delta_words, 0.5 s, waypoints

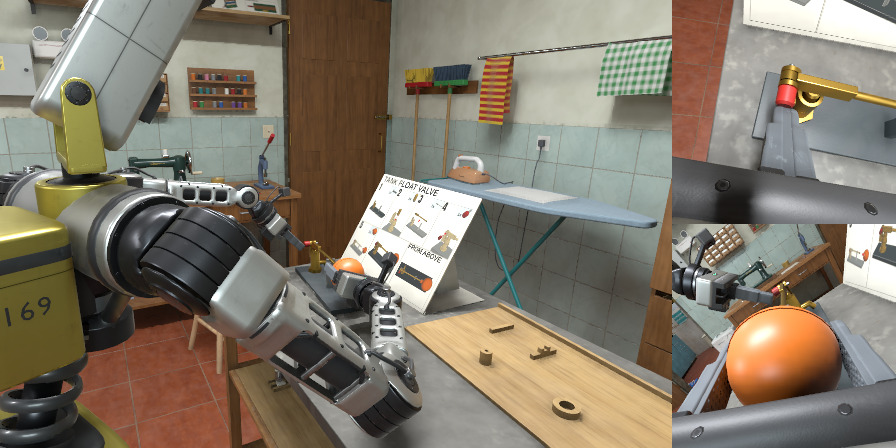R 26 381 993, -36 0 93, 88 34 33, 79. L -99 383 1202, 65 72 26, 37 0 -93, 0. Base. Camera 472, 0 26 97, 100 -1 0

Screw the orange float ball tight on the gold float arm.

R left 1 away 1 tipnear 23 tipleft 61 close 2 L right 0 open 1 B500500500
